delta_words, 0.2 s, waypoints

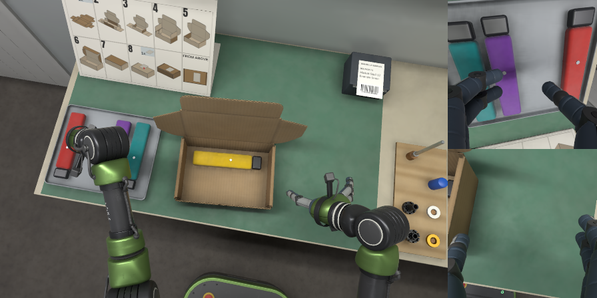R 251 863 122, 8 87 49, 98 -17 13, 126, tips 0 -75 145, 12 74 146, -12 74 147. L -336 901 233, -13 99 8, -93 -15 34, 48, tips 0 33 146, 12 -32 146, -12 -32 146. Base. Camera 1760, 1 97 26, 100 -1 0

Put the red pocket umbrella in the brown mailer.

R right 0t500500500i500500500m500500500 L left 54 down 17 away 16 tipnear 2 ccw 9 tipright 1t500500500i500500500 B500500500
